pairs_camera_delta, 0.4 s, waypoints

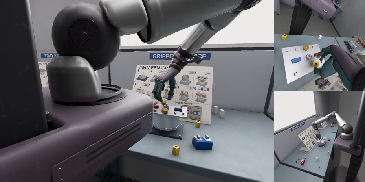R 125 31 647, -1 97 23, -92 9 -38, 32, tips 15 23 124, 24 71 125, 6 70 125, -10 40 66, -22 39 60. Base. Camera 311, 1 -97 -23

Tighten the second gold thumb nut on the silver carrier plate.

position x=+0 y=+17 z=+5 grip=+1 thumb thumb_x=+0 thumb_y=+0 thumb_z=+0 index index_x=+0 index_y=+0 index_z=+0 middle middle_x=+0 middle_y=+0 middle_z=+0 ring ring_x=+0 ring_y=+0 ring_z=+0 little little_x=+0 little_y=+0 little_z=+0
